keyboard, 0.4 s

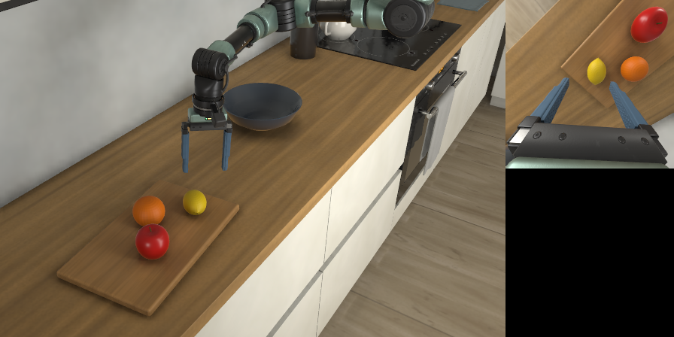R -107 701 1039, -8 99 -9, -96 -10 -25, 80. Camera 845, 0 56 83, 100 0 0

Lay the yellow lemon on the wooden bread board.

esc
